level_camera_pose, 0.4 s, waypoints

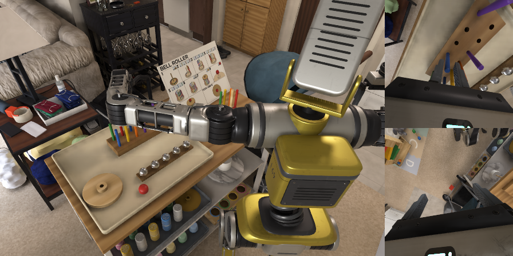R 664 563 761, 0 100 0, -100 0 3, 110. L -283 737 885, 0 100 0, 91 0 -41, 25. Base. Camera 858, 0 67 74, 100 0 0
R666641440500600500400500503110 L429684471500600500591500459025 B500500500

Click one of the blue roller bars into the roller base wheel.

L429686471500600500591500459000
